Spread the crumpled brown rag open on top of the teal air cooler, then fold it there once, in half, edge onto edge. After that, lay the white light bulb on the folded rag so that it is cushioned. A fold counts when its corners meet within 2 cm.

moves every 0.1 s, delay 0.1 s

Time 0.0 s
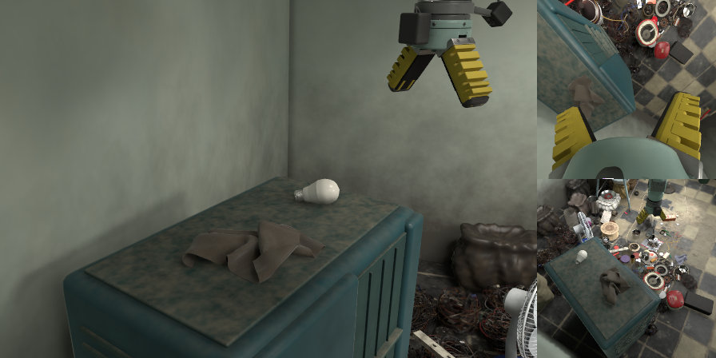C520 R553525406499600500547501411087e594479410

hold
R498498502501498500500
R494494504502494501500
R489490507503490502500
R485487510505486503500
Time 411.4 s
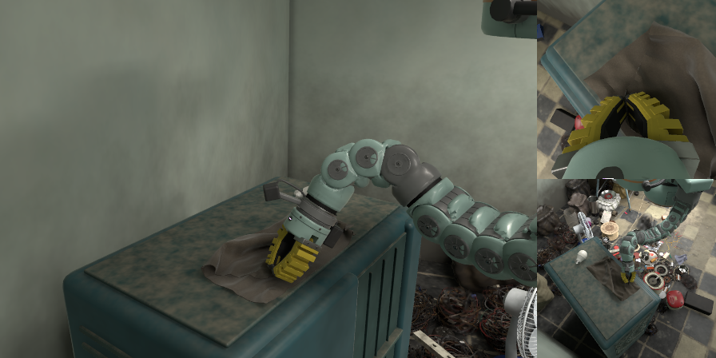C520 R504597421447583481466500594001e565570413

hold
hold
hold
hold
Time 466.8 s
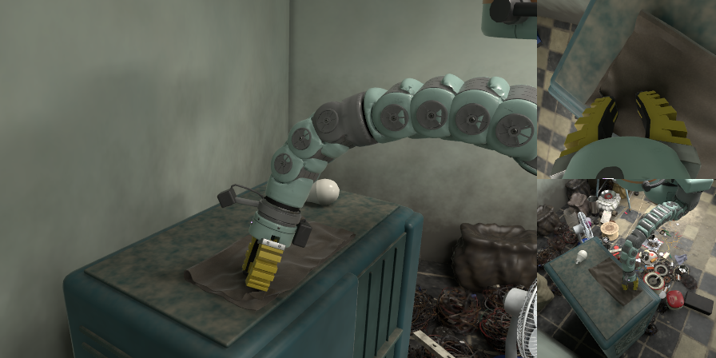C520 R495598416465592484485511598027e547531409

R502502496507500502500e511507494
R500501498506500502500e508503494
hold
R500501500
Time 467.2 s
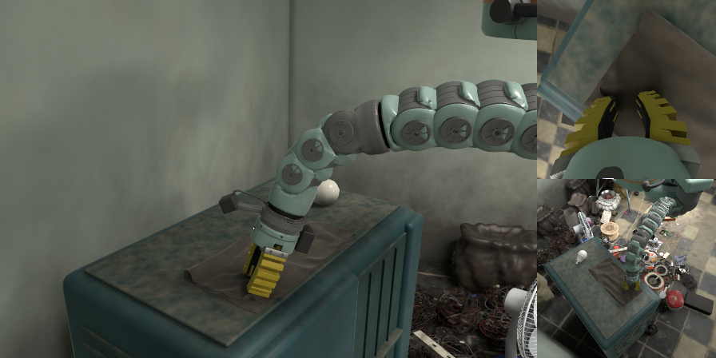C520 R495599415463593493485501599027e550533407

R500501500500500500500
R500500500
hold
hold
R500502500499500500500
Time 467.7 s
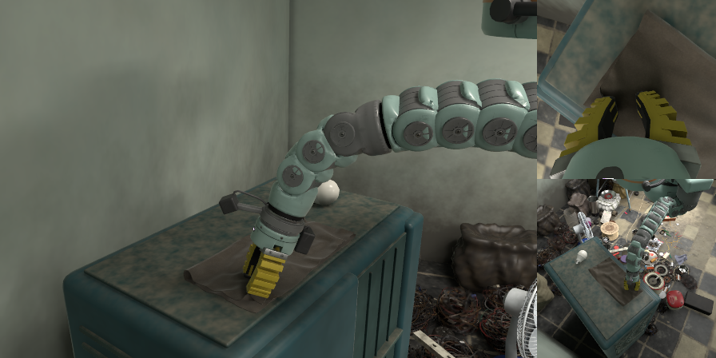C520 R495599415463593494485500599027e550533406

R500503500498500500500e502508505
Re503507504
hold
R501502500
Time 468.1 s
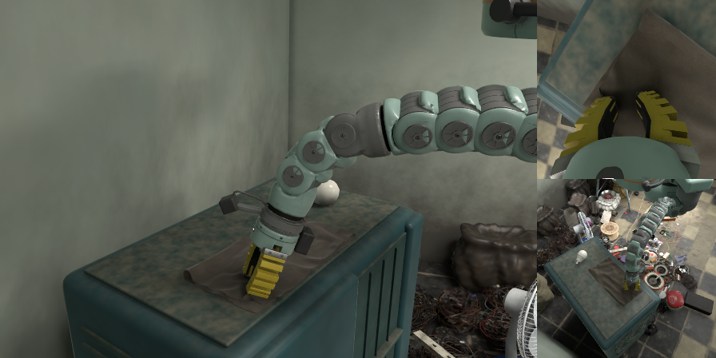C520 R495599415463593493485502599027e550535408

hold
R501502500500500499507
R501502500501500500500
R500502499502500500512e502505499
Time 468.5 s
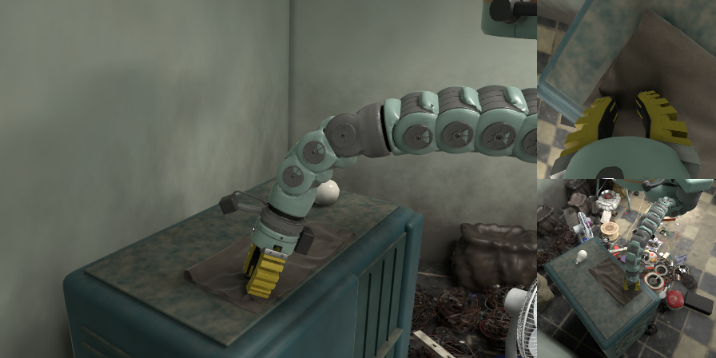C520 R495599415463593493485502599027e550535408

R501502498
R501502497500500500510
R501502496e503505500
R501502495499500500504e504508501
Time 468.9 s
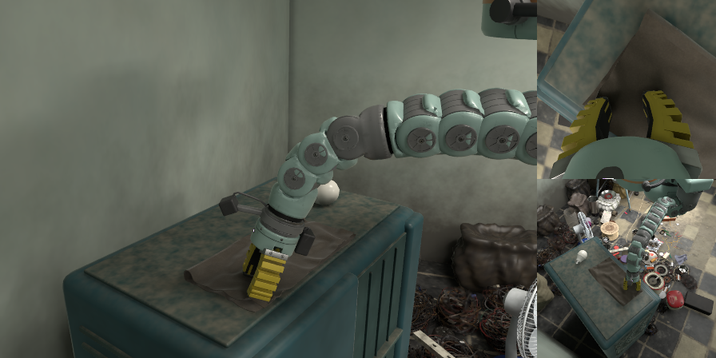C520 R495599414463593495484500599045e551535407

R501503495e502506500
R501503495500500500504e503506499
R501503495e502507499
R501503496e503505499
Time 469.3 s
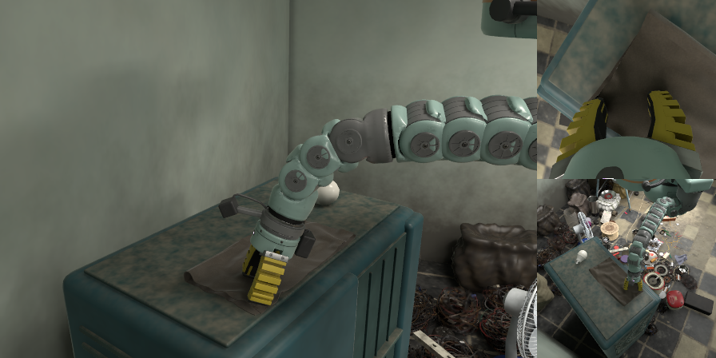C520 R495600413463593494484500599056e553538407

R501503495e502507499
R501503495
R501503496
hold
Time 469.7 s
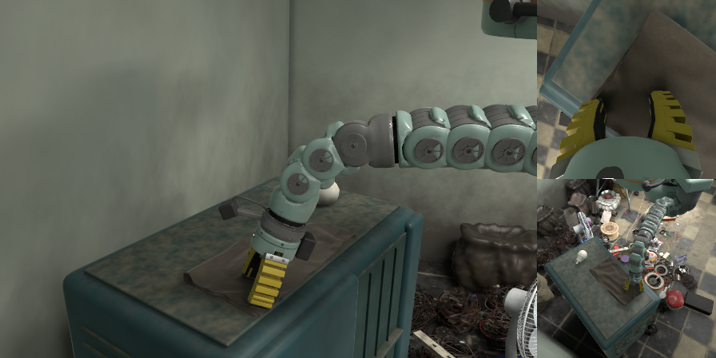C520 R495600411463593495484499599056e554540406

hold
R501496500499500501500e505505503
R501489503499500502500
R501485506500501502500e508501505
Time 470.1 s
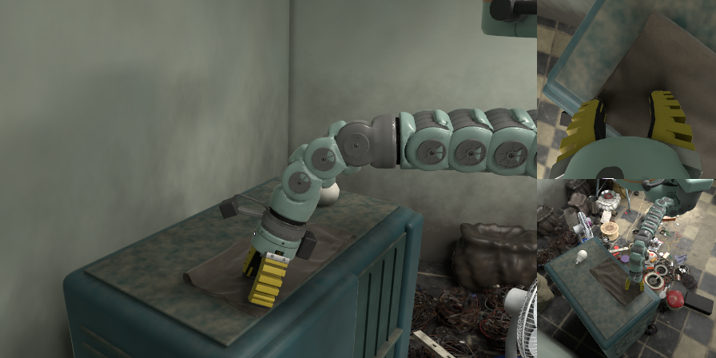C520 R496598411462592494485500599057e554541407

R499485508500502503500
R500489514499506504500
R501492521500510505500
R501492527501514506500
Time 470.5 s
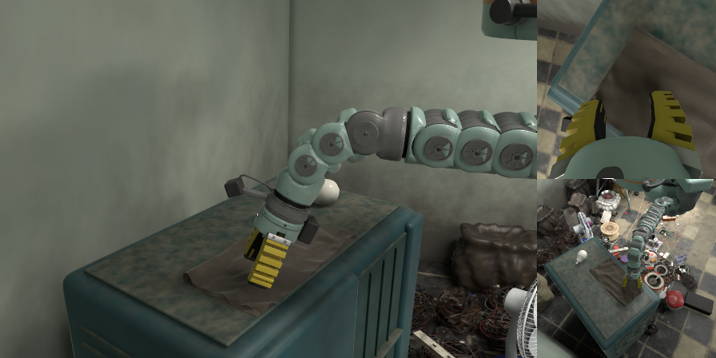C520 R496592417456590498493499600057e559540410

R501493530501515507503
R501494527500513506500
R501495520500511505500
R499495516501509505500
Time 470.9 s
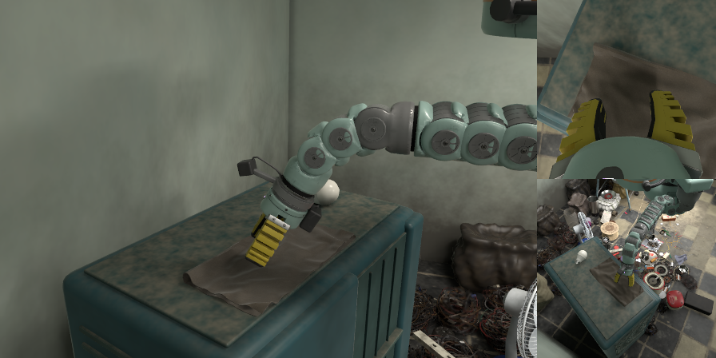C520 R496590428450586507511499599057e562539413

R500496516501508504500
R501495520501509504500
R501495522501511505500
R502496522500512505500
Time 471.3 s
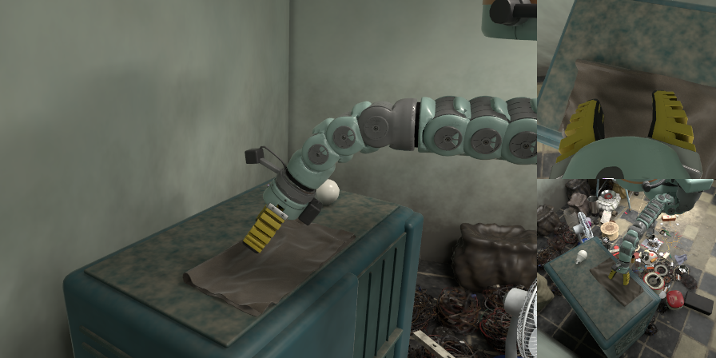C520 R496588436445582515525499597061e563537414

R502495520501511504500
R502497514501508503500e499496504
R501499507e501502503
Re501505501
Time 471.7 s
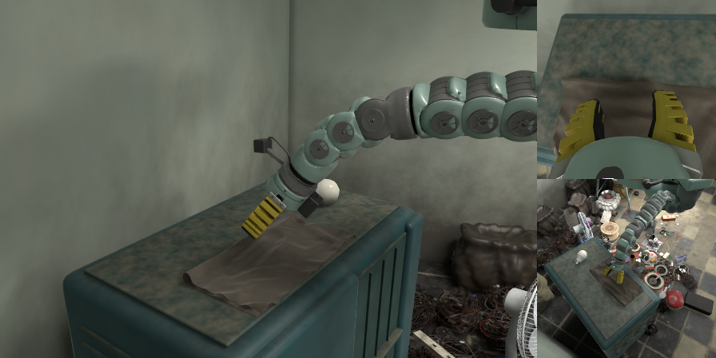C520 R497587443443579522537501593061e562531415

R500500500501502500500e501503500
Re500502500
R500500499e500503500
Re500502501
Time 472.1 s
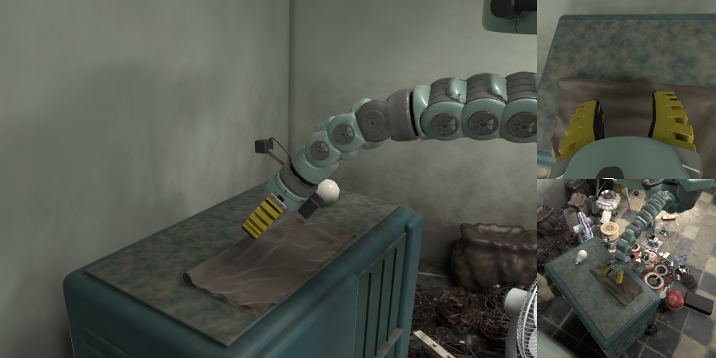C520 R497587444443579523537501593061e562532415

Re501503501
Re500502501
Re499501500
R500501500500499500500
R499505499500496498500
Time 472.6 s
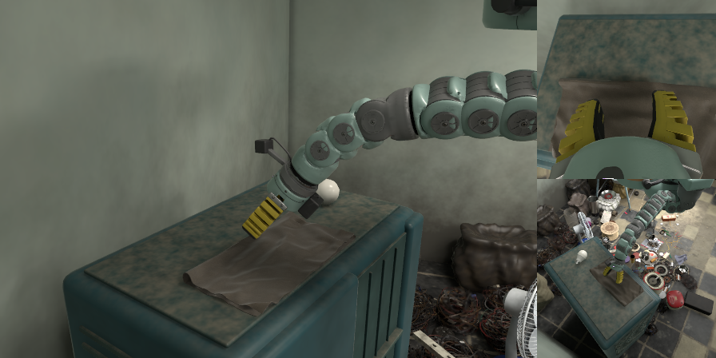C520 R497587444443579523537500593061e562531415

R498510498499494496500
R497513497499492496500
R499515498499492496500
R500516498499494497500
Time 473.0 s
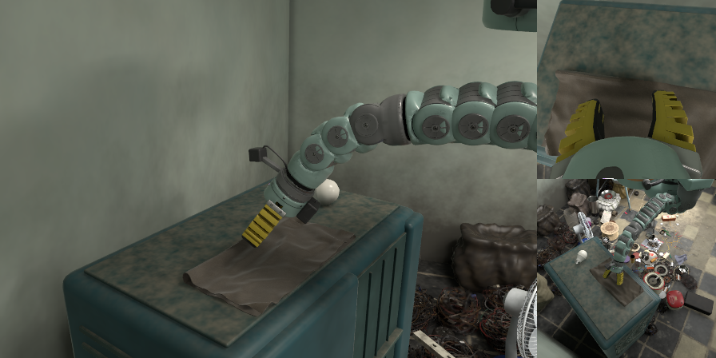C520 R496592442446583515527500596061e560536418

R499514500
R499514500
R500513499
R500507499
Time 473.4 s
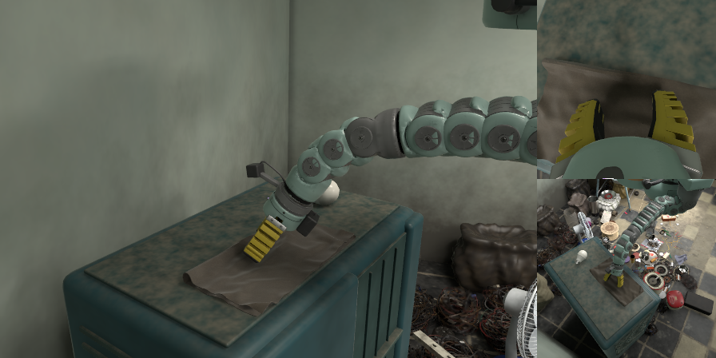C520 R496598442446583513524501597061e559539419

R500502500
hold
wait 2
R500501500
hold
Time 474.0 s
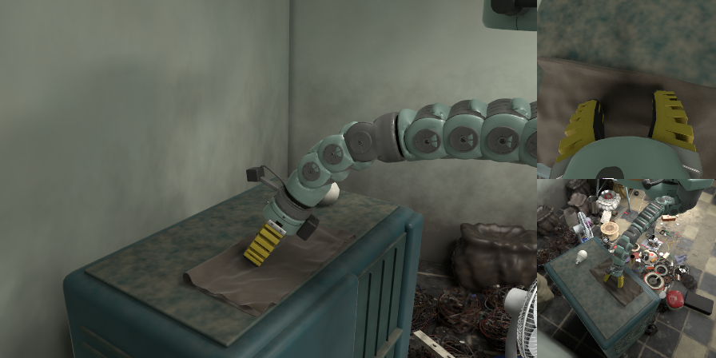C520 R496599442446583513525500597061e559541419

hold
hold
R500501500
R500502500
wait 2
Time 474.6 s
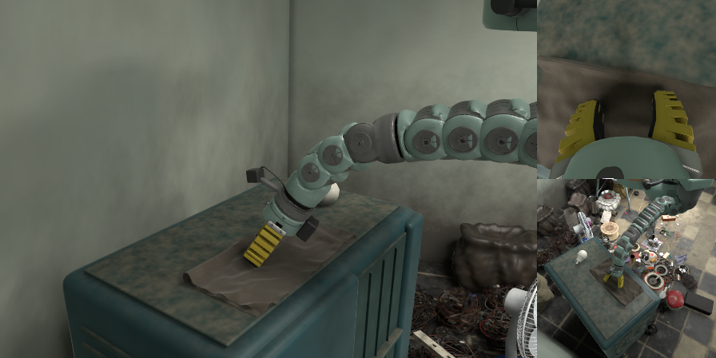C520 R496599442446583514525500597061e559541419

R496501503500500501500
R492502506501500502500
R489503508501500503500
R488502509500500503500
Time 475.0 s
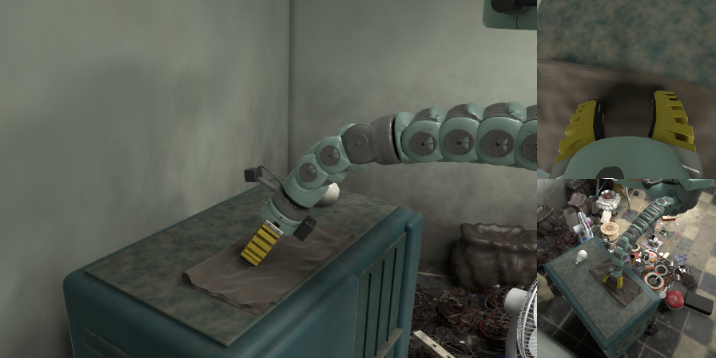C520 R493599444444582514525500597061e557544419

R488502509500500503500
R491503508501500503500
R496504505e498515497
hold
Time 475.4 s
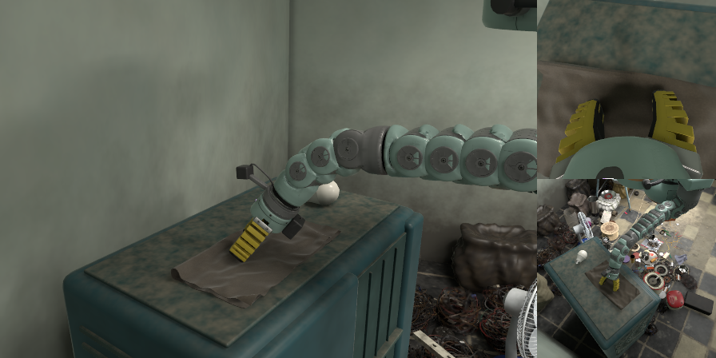C520 R489599447441579515524500597061e555549419

hold
hold
R501493498500500502500e504487503
R502483498500500504500e507472505
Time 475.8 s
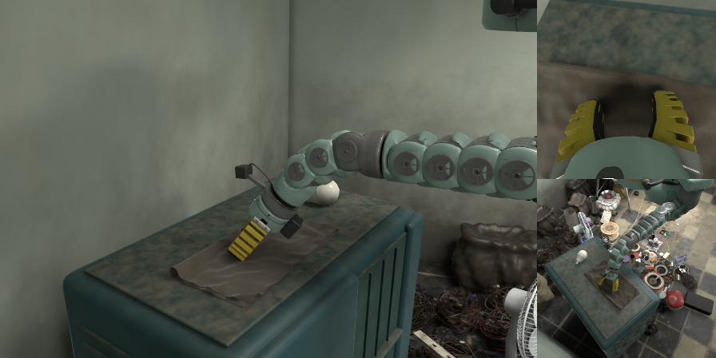C520 R488599448441579515524500597061e555551419

R504477501501501505500
R506475504501501505504
R513478510501502505500
R518482516501504506500
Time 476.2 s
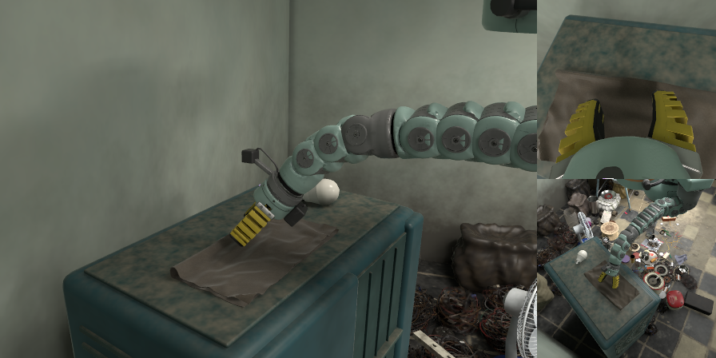C520 R490591448436575517525499597061e559540421

R513489512501503504500e518501506
R505497504e509506503
hold
hold
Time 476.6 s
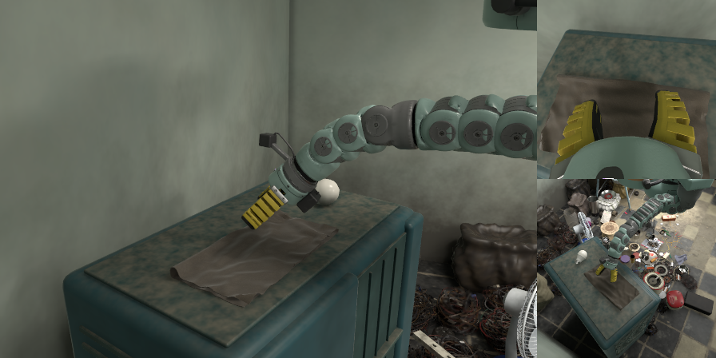C520 R495586452433571521529499596066e566539422

hold
hold
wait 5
R501500501
Re500554490
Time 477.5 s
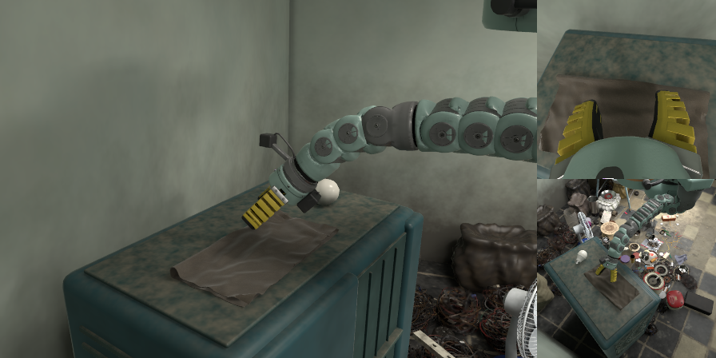C520 R496586452433571521529499596066e566539423

Re495564485
Re494559483
R515510513
R516513511500506497500e495534489
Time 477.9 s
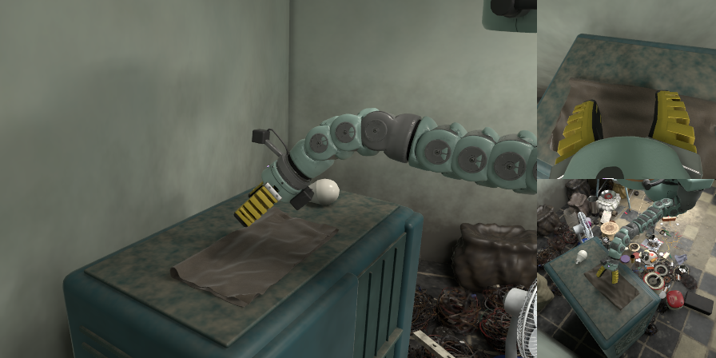C520 R492583450430569517524500597066e565550421

R507508503500503498504e494519491
R508496508501502502500e502511497
R523488522502506505509
R536486532503508507500
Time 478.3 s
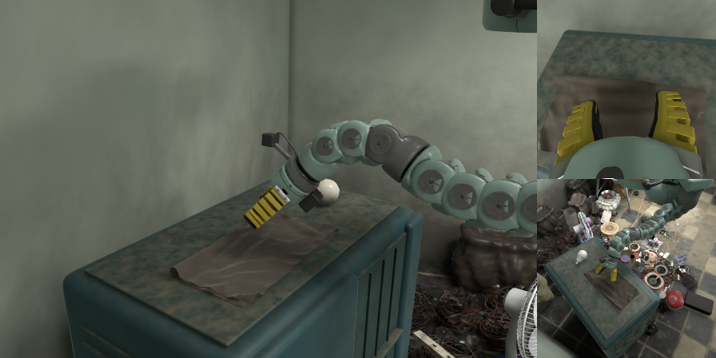C520 R497584454432570522530500595070e564560417

R537484535503509508504
R535487537503509508500
R534491539503508508500
R532496541504508507500
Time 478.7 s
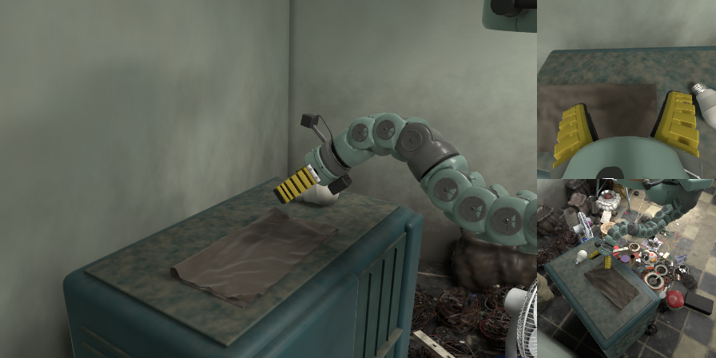C520 R512578468428561534543500590081e573564421

R530501543504508507505
R529502543504508507500
R529503542504507506500
R524503536504506506500
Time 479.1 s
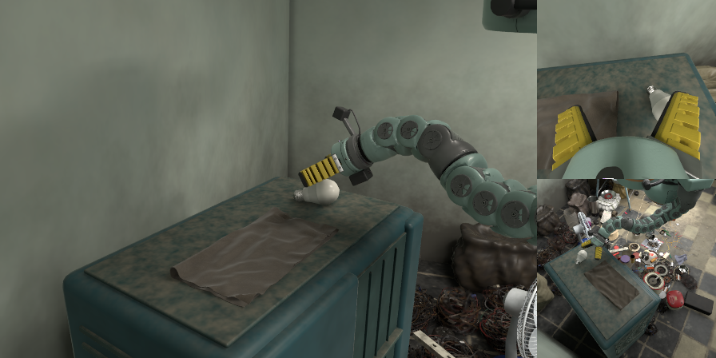C520 R526578487427551546553500585086e584566429

R518504527503505504500
R510502515502503503500
R504500506
hold
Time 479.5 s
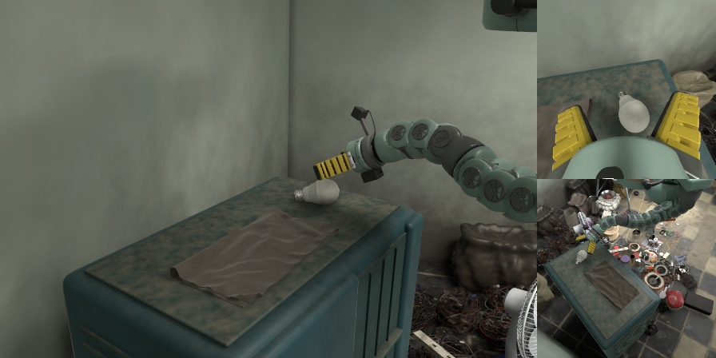C520 R534579499427544553559500581086e591564435

hold
hold
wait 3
R500501499
R500506499e501505499
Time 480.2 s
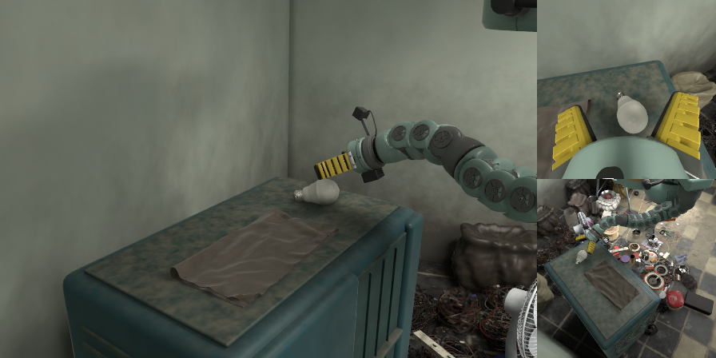C520 R534579499427544553559500581086e591565435

R500514500e501512501
R500521500e500519500
R500524500e500522500
R500524500e500522500
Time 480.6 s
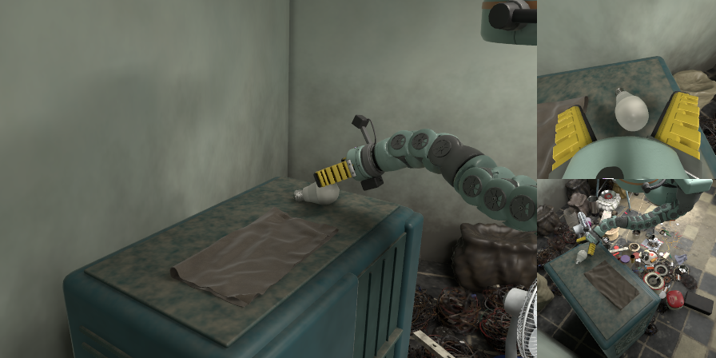C520 R534585499427544553559500581086e591570435

R500519500e500519500
R500511500e500515500
hold
hold
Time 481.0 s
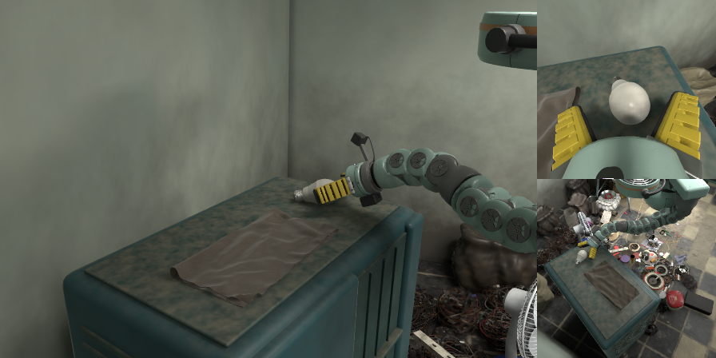C520 R534593499427544553559500581086e591578435

hold
hold
hold
R495503503499500499500
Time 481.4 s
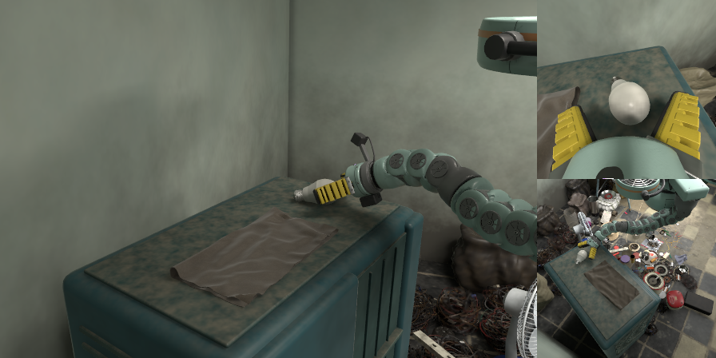C520 R534593499427544553559500581086e591578435

R491505506498499498500
R490505507498498497500
R493505507499498497500
R493508507499498496500
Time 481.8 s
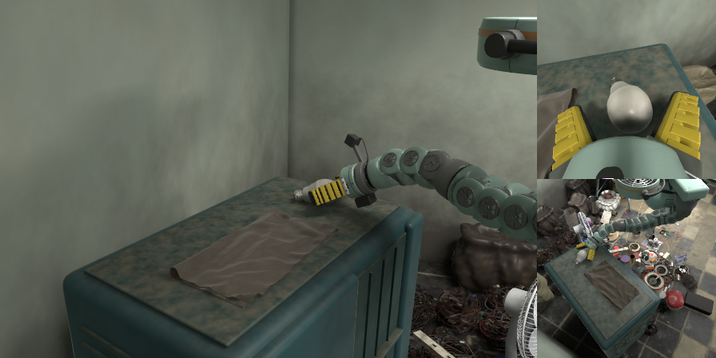C520 R531595501428547550557500582086e590570440

R494506506
R495499504499500499500
hold
hold
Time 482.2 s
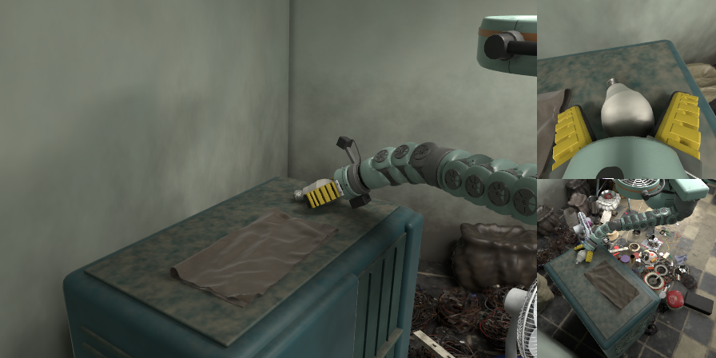C520 R529597503428550548556500583086e585565442

R500500500500500500460
R500500500500500500460
R500501500500501500460
hold
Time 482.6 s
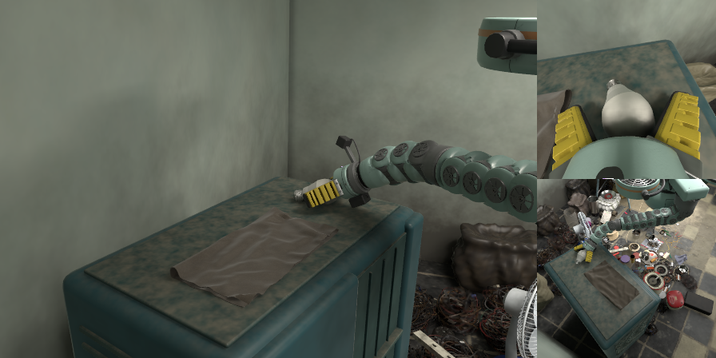C520 R529597503428550549556500583086e585565442

R500500500500500500500
R500499501500500500460
R500499501500500500462
hold
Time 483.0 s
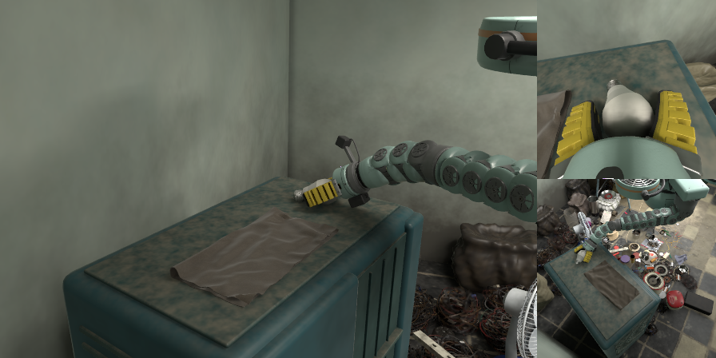C520 R529596504429550549557500582062e585564442

hold
R499501499
hold
hold
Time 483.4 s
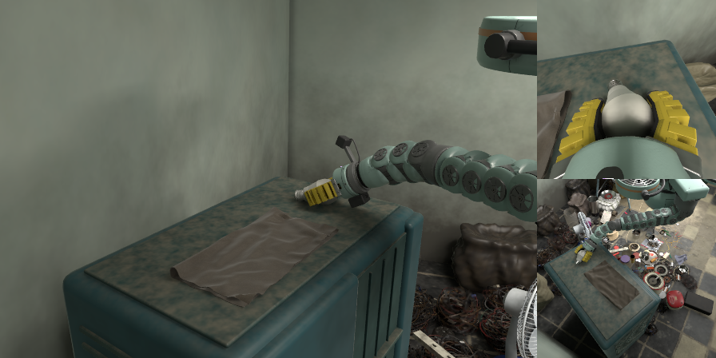C520 R528597503428550549556500583053e585564442

hold
hold
R501490498e506502499
R502479497501500501500e511501499
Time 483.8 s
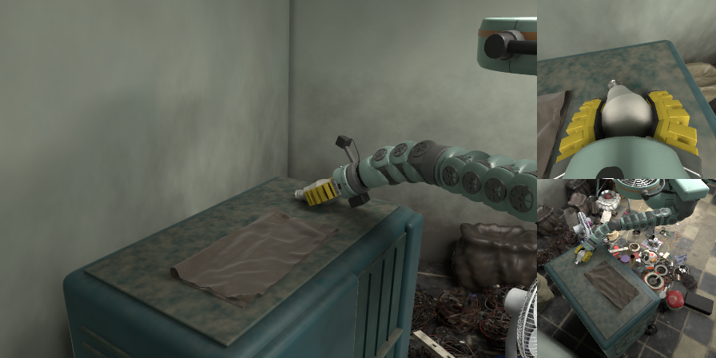C520 R528596503428550549556500583053e585565442

R501471495502499502500
R499472490501499502500
R492478481501498502500
R485486470500496502500
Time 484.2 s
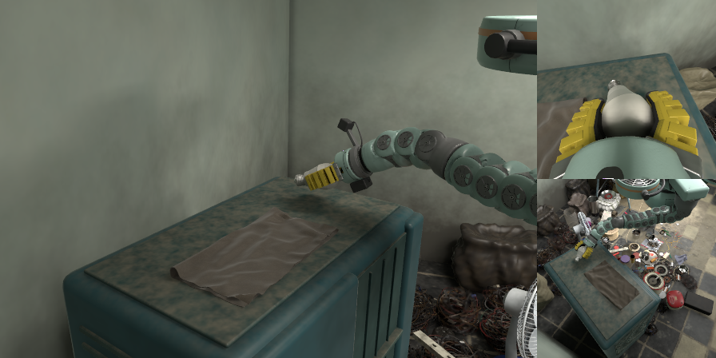C520 R528585500428548549556499583053e589564440

R478493461500495502500
R474498456500495501500
R471501453500495500500
R471502453500495499500
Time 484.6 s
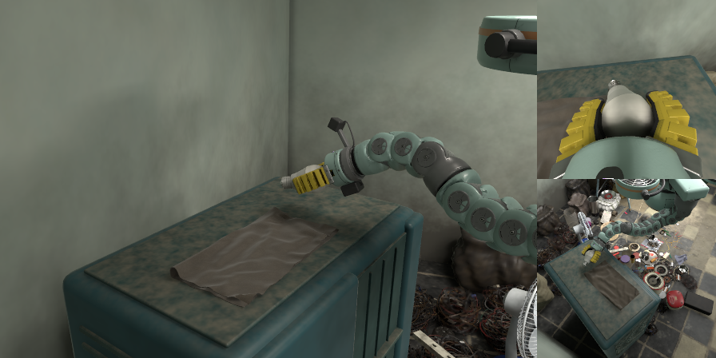C520 R519583482424547544550500587053e582573430

R471501453500494499500
R472501453500494500500e477506465
R472501453500495500500e477503464
R472502454500495499500e478503465
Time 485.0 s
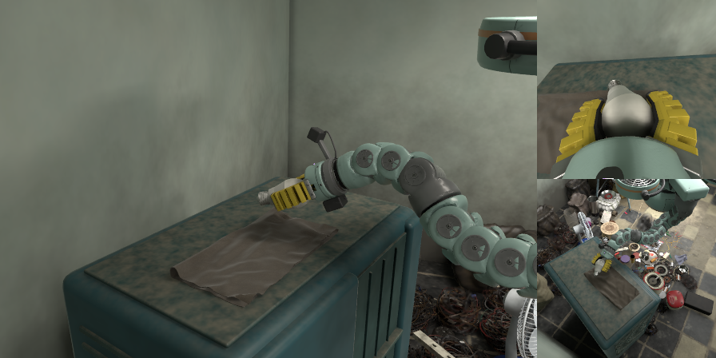C520 R507583462420547538543500590053e571578415

R477506463499496499500e484503473
R484513475499497498500
R490519486499498498500
R494523493499499498500
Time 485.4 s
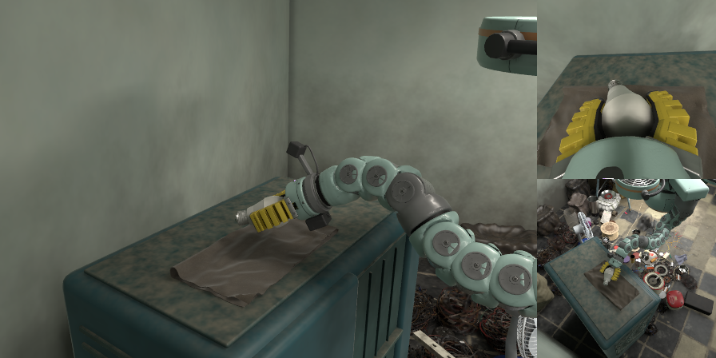C520 R498586448419549533538500592053e564580403

R497519497
R499512499
R500509500
R500509500
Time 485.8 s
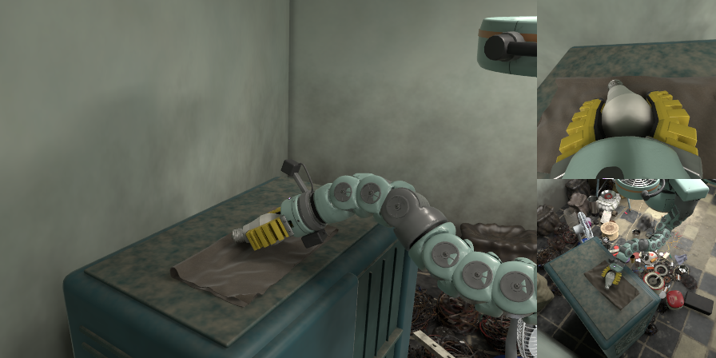C520 R497594447420550533538500593053e564583401

R501506500
hold
hold
hold
hold
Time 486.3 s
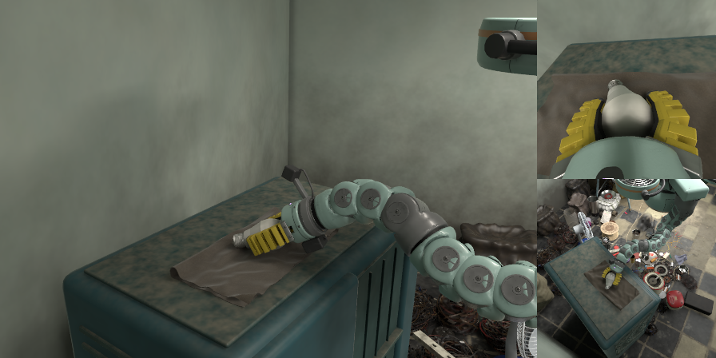C520 R497596447420550533538500593053e564585401

hold
R500499501
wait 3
R500500500500500499530
hold
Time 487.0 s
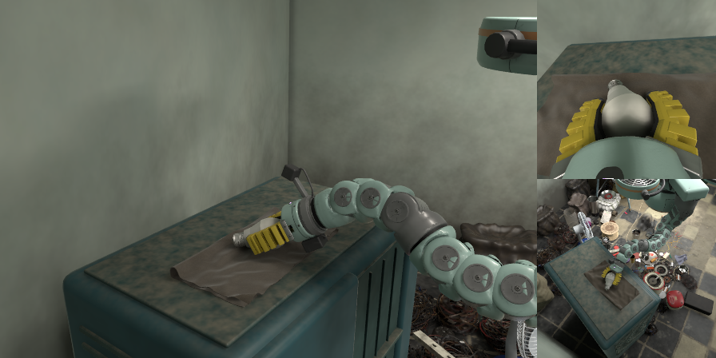C520 R497596448420550533538500593053e564585401

R500500500500500500500
hold
hold
hold
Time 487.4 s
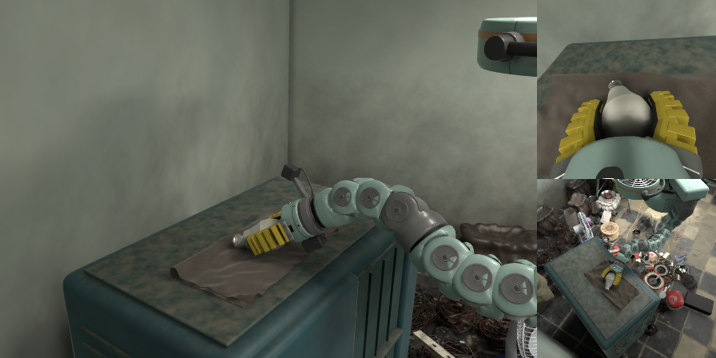C520 R497596448420550533538500593066e564585401

hold
hold
hold
hold
